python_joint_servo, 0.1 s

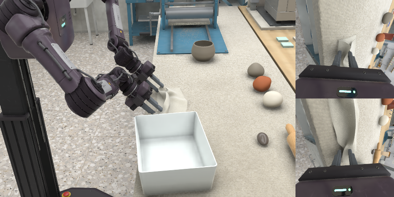R joints 44 24 -104 102 32 -77 162, 443 10 32, 71 0 -71, 71 -1 71, 22. L joints 65 61 -126 118 21 -54 0, 442 217 33, 71 0 -71, 71 0 71, 22. Torso joints 845. Camera 516 -1153 721, -8 88 -48, 100 7 -5
right.servo_j([0.765, 0.412, -1.816, 1.775, 0.559, -1.347, 2.827])
right.gripper.move(0.022)
left.servo_j([1.128, 1.067, -2.194, 2.058, 0.363, -0.943, -0.005])
left.gripper.move(0.022)
torso.move(0.845)

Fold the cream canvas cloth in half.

right.servo_j([0.772, 0.411, -1.831, 1.791, 0.587, -1.361, 2.809])
right.gripper.move(0.023)
left.servo_j([1.132, 1.078, -2.201, 2.079, 0.379, -0.951, -0.022])
